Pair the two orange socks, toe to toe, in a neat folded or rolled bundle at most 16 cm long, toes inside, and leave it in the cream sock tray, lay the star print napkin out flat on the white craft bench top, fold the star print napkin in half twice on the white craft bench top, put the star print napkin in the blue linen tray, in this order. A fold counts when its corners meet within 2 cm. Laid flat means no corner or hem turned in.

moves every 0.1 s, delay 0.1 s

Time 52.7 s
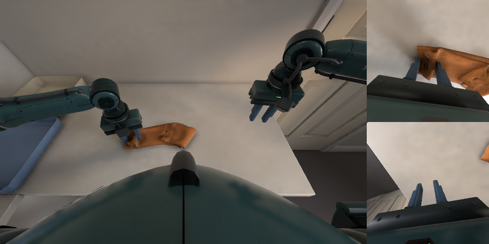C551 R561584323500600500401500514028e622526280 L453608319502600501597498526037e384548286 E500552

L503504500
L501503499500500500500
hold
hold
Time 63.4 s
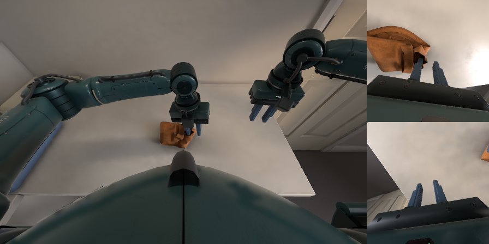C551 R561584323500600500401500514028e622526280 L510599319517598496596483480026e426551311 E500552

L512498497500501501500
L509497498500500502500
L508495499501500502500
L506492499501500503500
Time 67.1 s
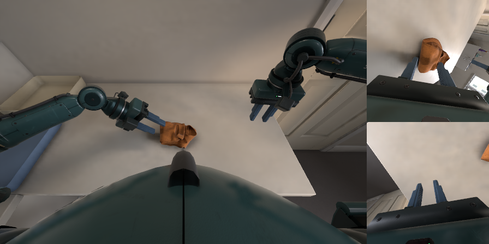C551 R561583323500600500401500514028e622526280 L479598324570571505571430505050e381561275 E500552

L509508500
L506505499
hold
hold
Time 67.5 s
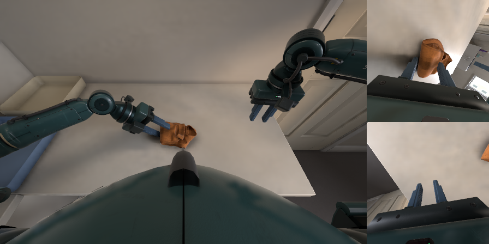C551 R561583323500600500401500514028e622526280 L482602324570571505571430505050e383563277 E500552

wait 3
L501503501500500500484
L503506501
hold
L501502500
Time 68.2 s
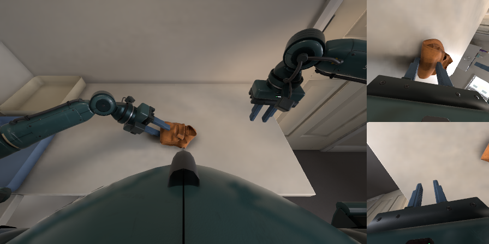C551 R561583323500600500401500514028e622526280 L483603324570571505571430505042e384564277 E500552

hold
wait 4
L502504500500500500490
L503506500500500500490
L504505500500500499490
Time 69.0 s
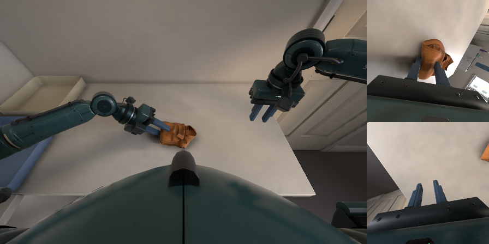C551 R561583323500600500401500514028e622526280 L483604325570571505571430505031e384564278 E500552

L503503500500500499492
hold
hold
hold
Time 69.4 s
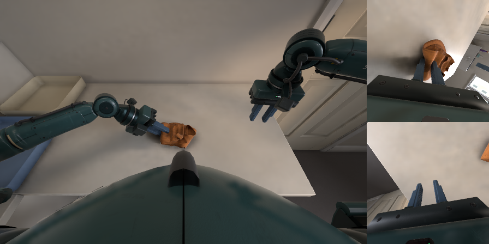C551 R561583323500600500401500514028e622526280 L484605324570571505571429505017e385565278 E500552

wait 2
L502502501500500500491
L502503501500500500491
L502503500500500500492
L501502500500500501494
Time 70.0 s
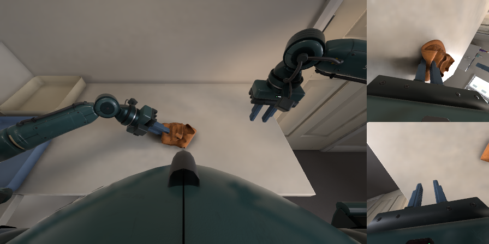C551 R561583323500600500401500514028e622526280 L484606325571571505570429505011e385565278 E500552

L500502500500500501494
L500503500500500501495
hold
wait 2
L502494500500500500500
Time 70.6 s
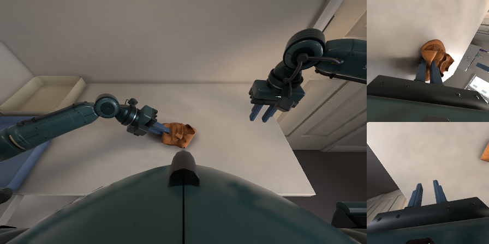C551 R561583323500600500401500514028e622526280 L485605325571571505570429505011e385565278 E500552

L503485500500500499500
L503480499500500498500
L503476499500500497500
L502475499500499496500
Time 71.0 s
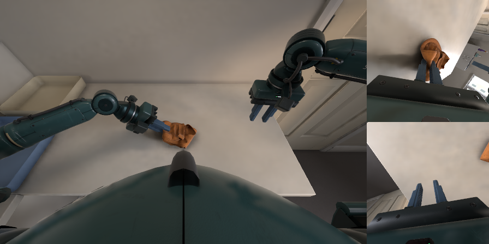C551 R561583323500600500401500514028e622526280 L486600324572570505569428505010e385564278 E500552

L500474500500498495500
L499473501501497495500
L499474501501497495500
L498475501501496495500
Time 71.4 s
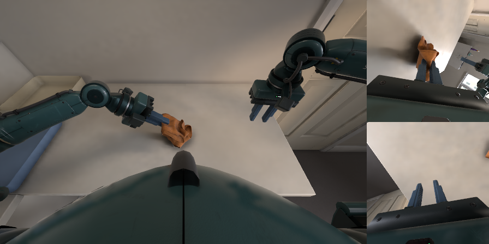C551 R561583323500600500401500514028e622526280 L486589324575565507565424507010e383561278 E500552

L496477503500495496500
L493478504500493497500
L491479504500492498500
L489480505501492498500
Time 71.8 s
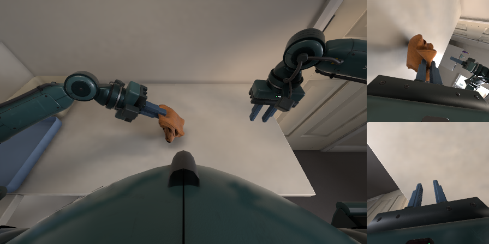C551 R561583323500600500401500514028e622526280 L484579325578561513560421511010e380558276 E500552

L488481506501492497500
L486482506501493497500
L486484505500493498500e491487489
L491490502
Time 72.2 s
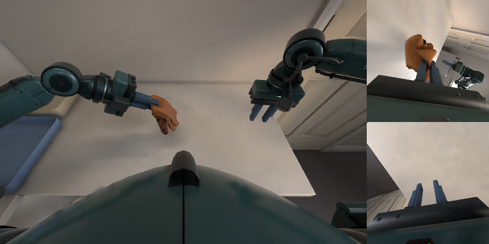C551 R561583323500600500401500514028e622526280 L479571327578558523556419517010e376554271 E500552

hold
hold
hold
hold
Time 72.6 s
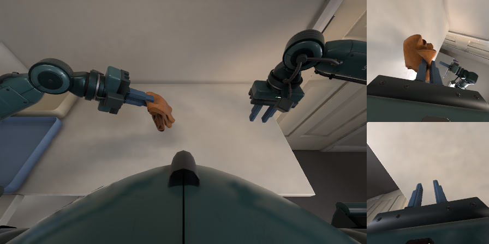C551 R561584323500600500401500514028e622526280 L476569328577558526554418519010e375552270 E500552

hold
hold
hold
hold
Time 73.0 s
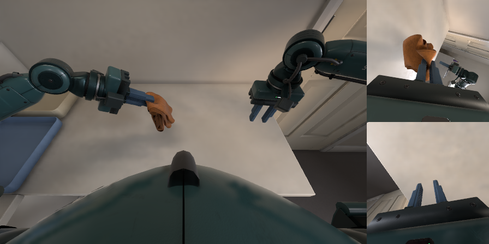C551 R561584323500600500401500514028e622526280 L476569328577558526555418519010e375552270 E500552

hold
hold
hold
hold
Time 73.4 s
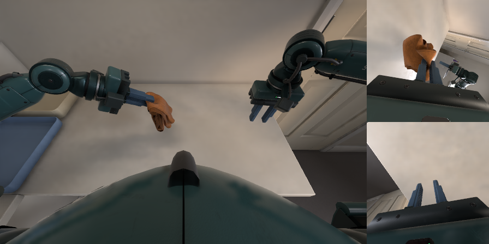C551 R561584323500600500401500514028e622526280 L477569328577558526555418519010e375552270 E500552

hold
hold
hold
hold
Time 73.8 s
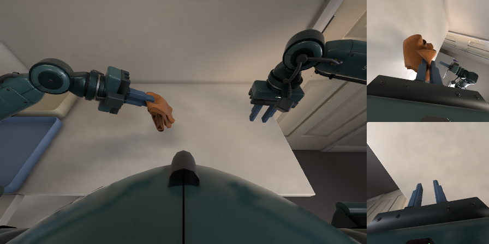C551 R561584323500600500401500514028e622526280 L477569328577558526555418519010e375552270 E500552

hold
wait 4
B499505500
B499512500
B500520500
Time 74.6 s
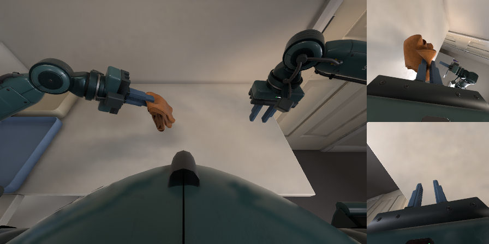C551 R560584323500600500401499514028e622526280 L476569328577558526555418519010e374552270 E500552

B500526500
B500530500
B500532500
B500532501
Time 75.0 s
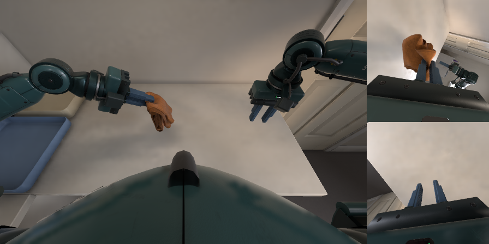C551 R561584323500600500401500514028e622526280 L476569328577558526555418519010e375552270 E500552

L500500501 B500530501
B500524500
B500517500
B500510500
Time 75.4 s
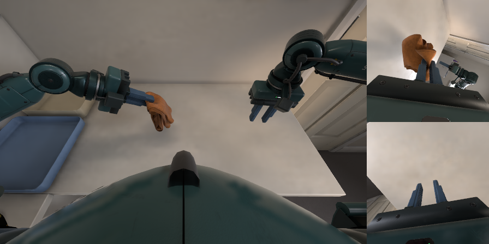C551 R561584323500600500401500514028e623526280 L477569328578558526554418519010e375552270 E500552

hold
hold
hold
hold
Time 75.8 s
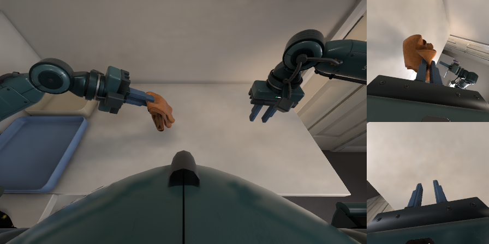C551 R561584323500600500401500514028e622526280 L477569328578558526554418519010e375552270 E500552

hold
hold
hold
hold
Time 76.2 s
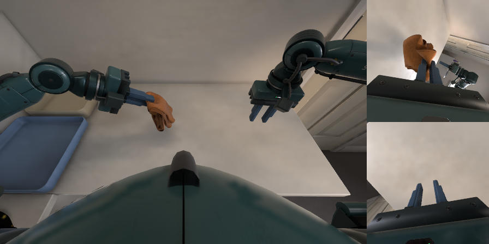C551 R561584323500600500401500514028e622526280 L476569328577558526555418519010e375552270 E500552

hold
hold
hold
hold
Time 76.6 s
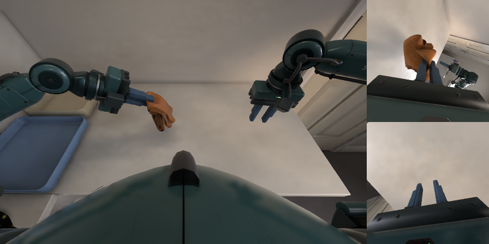C551 R561584323500600500401500514028e622526280 L476569328577558526555418519010e375552270 E500552

hold
hold
L489497506500495500500
L478493513499490501500
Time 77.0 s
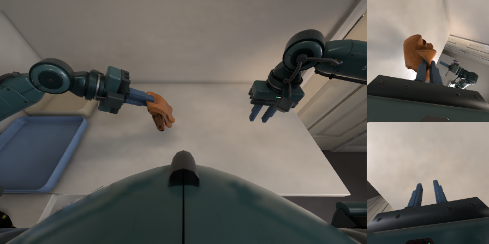C551 R561584323500600500401500514028e622526280 L476569328577558526555418519010e375552270 E500552

L473492516499488501500
L472492517499488501500
L471493517500487500500
L469493517500487501500
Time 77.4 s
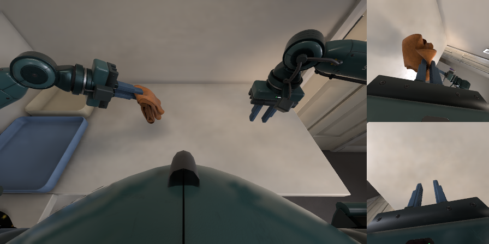C551 R561584323500600500401500514028e622526280 L466566334572559537552419528010e372548265 E500552

L469493517499487501500
L469492518499487501500
L467493518499486501500
L466494518499486501500
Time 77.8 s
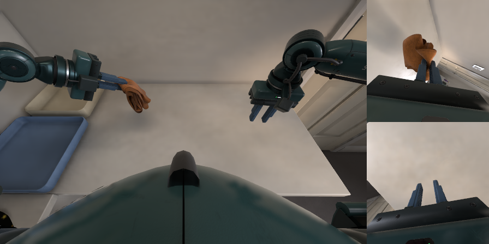C551 R561584323500600500401500514028e622526280 L453563342563560550547420538010e369544259 E500552

L467496517499486501500
L467497518499486501500
L466498519499487501500
L466499519499488501500
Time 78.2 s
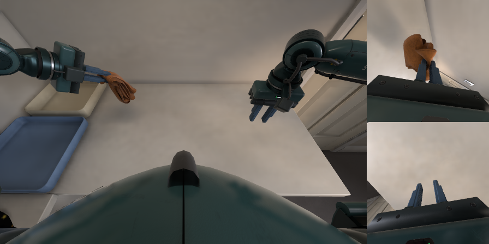C551 R561584323500600500401500514028e622526280 L439561349550562560539422548010e368541256 E500552

L466501518499489500500
L465501517499489500500
L463502517499489501500
L463502518499489501500
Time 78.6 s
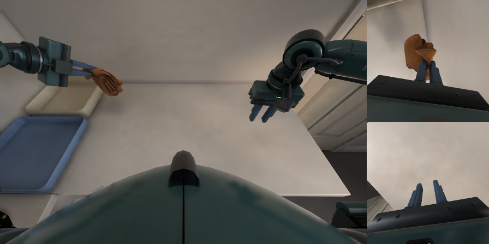C551 R561584323500600500401500514028e622526280 L424561357540563567531422555010e368541255 E500552

L464502518499489500500
L464501517499489500500
L464500516499489501500
L464500515499489501500e501498506
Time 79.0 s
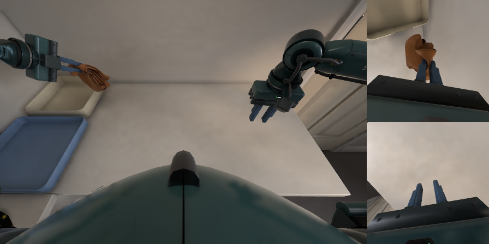C551 R561584323500600500401500514028e622526280 L408562364528565571523424561010e368541256 E500552

L466501515499490500500
L467500515499490500500
L469501515499490500500
L470501514499490501500
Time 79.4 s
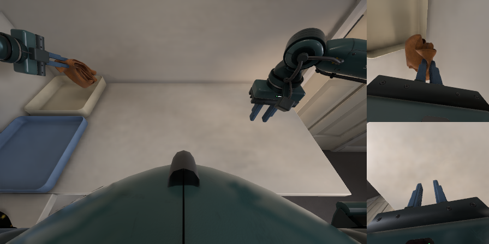C551 R561583323500600500401500514028e622526280 L394561371517566573514425565010e369541259 E500552

L472502514498491501500
L473504514497492500500
L477511513497493500500
L479517512497494501500
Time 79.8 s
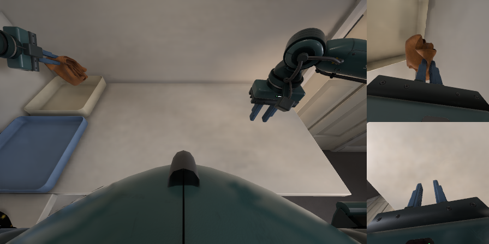C551 R561583323500600500401500514028e622526280 L381562377507568573506427568010e371542264 E500552

L481522512497495501500
L483523510497495500500
L490515506497497500500
L496505502
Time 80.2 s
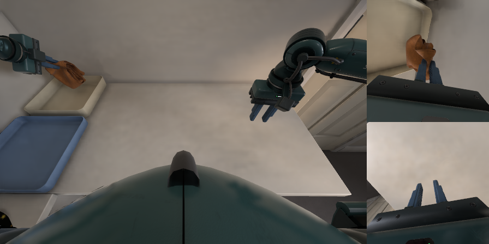C551 R561583323500600500401500514028e622526280 L373571382501572570501430572010e373545270 E500552

hold
hold
hold
hold
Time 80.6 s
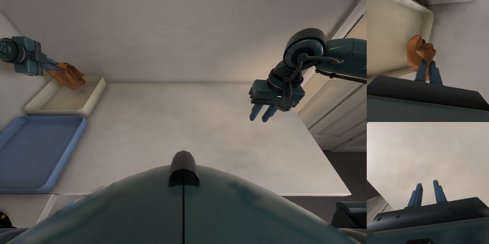C551 R561583323500600500401500514028e622526280 L372572383501572569500431572009e374545271 E500552

hold
hold
hold
hold
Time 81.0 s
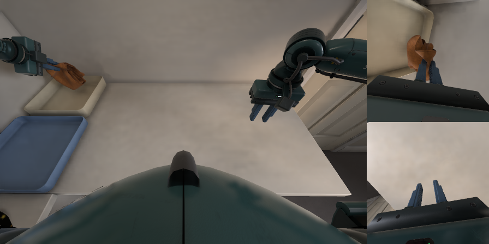C551 R561583323500600500401500514028e622526280 L372572383501572569500431572009e374545271 E500552

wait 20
L498505501
L497511502499499500500
L497515502
L497515501498500500500
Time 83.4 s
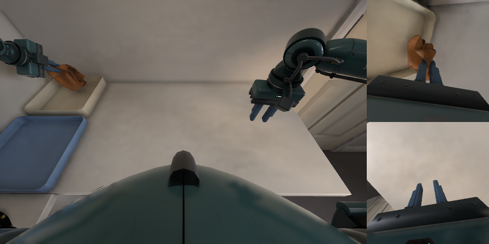C551 R561583323500600500401500514028e622526280 L371575383500573568500432573009e374546271 E500552

L498514500
L498515500498500499500
L498516498497500499500
L499516496497500500500
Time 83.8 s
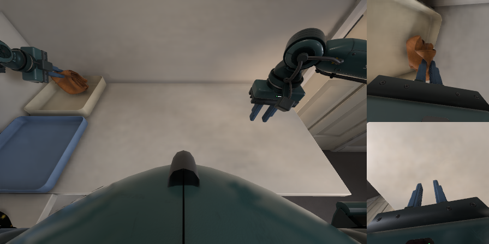C551 R561583323500600500401500514028e622526280 L370582383501575566500434575009e375548272 E500552

L499516493497499500500
L499516491496499500500
L499515490496500500500
L500515490496500500500
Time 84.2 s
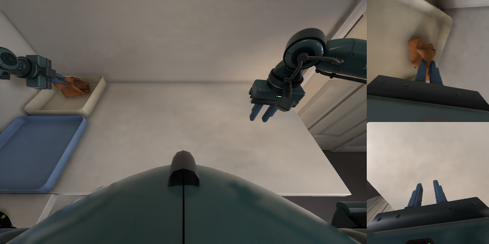C551 R561583323500600500401500514028e622526280 L370589380500578562500438578009e375549271 E500552

L500515489495500500500
L500514489494500500500
L500514488494500500500
L500513487495500500500
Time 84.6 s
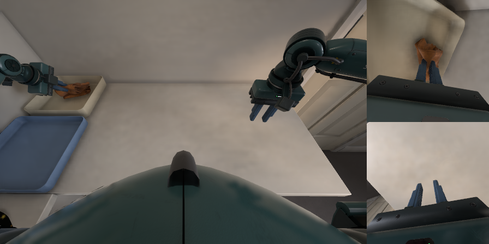C551 R561583323500600500401500514028e622526280 L370595376500582557500443582009e374550270 E500552

L500511487495500500500
L499510487495500500500
L500510487495500500500e498496496
L500509487495500500500
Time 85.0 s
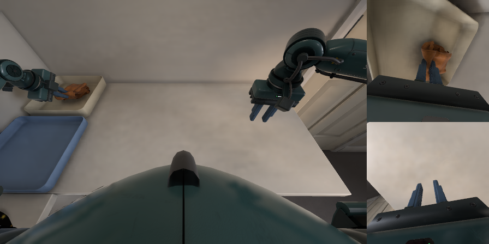C551 R561583323500600500401500514028e622526280 L370600370500586551500449586009e373550267 E500552

L500508487495500500500
L500509488495500500500
L500506492
hold
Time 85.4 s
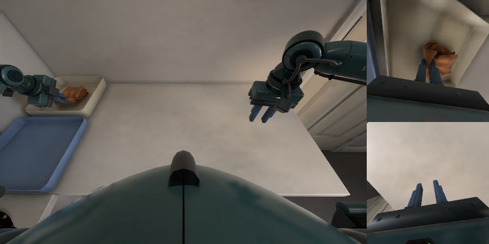C551 R561584323500600500401500514028e622527280 L370603365500589546500454589010e372549265 E500552

hold
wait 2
L500502500499500500526
hold
hold
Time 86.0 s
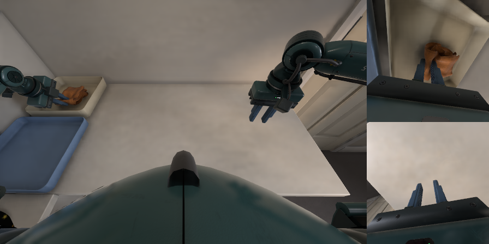C551 R561584323500600500401500514028e622527280 L370604365500589545500455589020e372549265 E500552

hold
hold
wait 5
L500499501
hold
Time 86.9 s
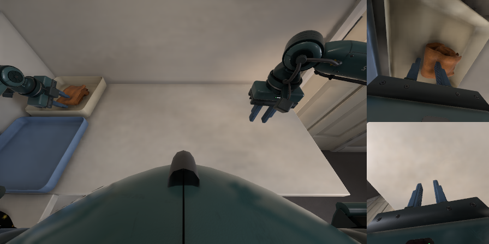C551 R561584323500600500401500514028e622527280 L370604365500589545500455589036e372549265 E500552

L500500501
hold
hold
L500495494
L500489488
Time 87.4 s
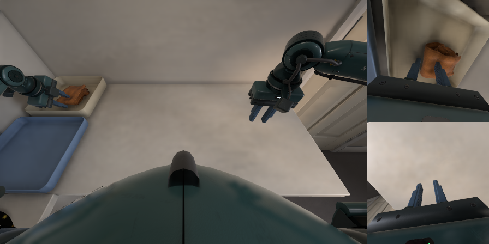C551 R561584323500600500401500514028e622527280 L370604365500589545500455589036e372550265 E500552

L499486486
L499485486
L500484487
L501482489
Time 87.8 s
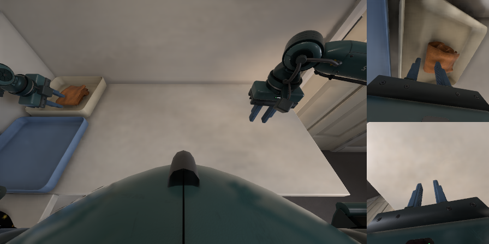C551 R561584323500600500401500514028e622527280 L370598360500589545500455589036e370546260 E500552

L502481492
L502481494
L502481496499501499500
L504481498498502499500
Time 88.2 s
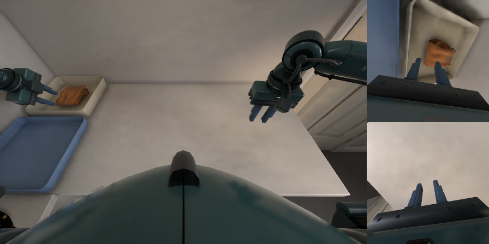C551 R561584323500600500401500514028e622527280 L370590356500589545500455589036e368543256 E500552

L506481501498502500500
L509482502498503500500
L510483503
L510485503499502500500
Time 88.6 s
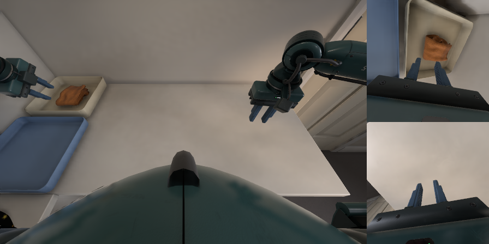C551 R561584323500600500401500514028e622527280 L373582356502590543503457590036e368542258 E500552

L507491502
hold
hold
hold
